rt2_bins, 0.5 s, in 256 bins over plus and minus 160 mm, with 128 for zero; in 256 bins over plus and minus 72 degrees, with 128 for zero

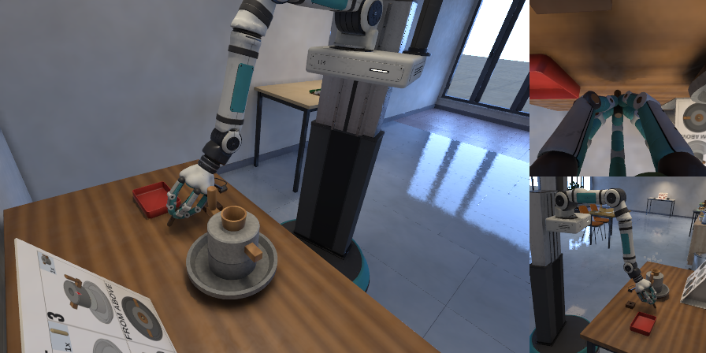R 670 -202 805, 61 -20 -76, 77 37 52, 9, tips 0 -12 146, 12 -4 146, 8 10 146, -8 10 146, -11 -4 146. Base. Camera 1055 334 1297, -73 -47 -50, -57 82 7

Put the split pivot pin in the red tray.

0 112 61 161 130 133 114 255 128 128 128 128 128 128 128 128 128 128 128 128 128 128 128 128 128 128
